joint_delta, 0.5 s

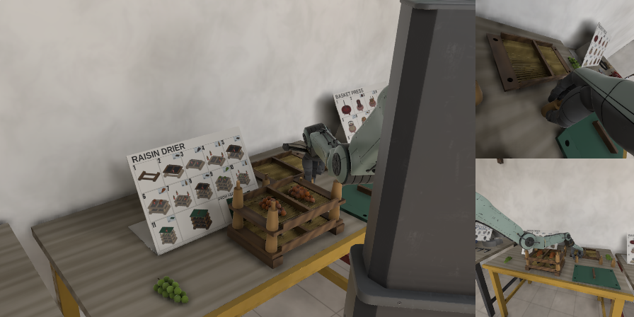R joints -13 37 50 -16 -53 28, 802 140 47, 0 0 -100, 99 -15 0, 21, tips 19 36 149, 31 74 150, 8 77 150, -13 48 77. Torso joints 679. Base. Camera -660 245 782, 91 10 -41, 11 -99 1

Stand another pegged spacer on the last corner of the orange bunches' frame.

R497485574505441490485t501509498i499497499m501495498r500501493 B500500500
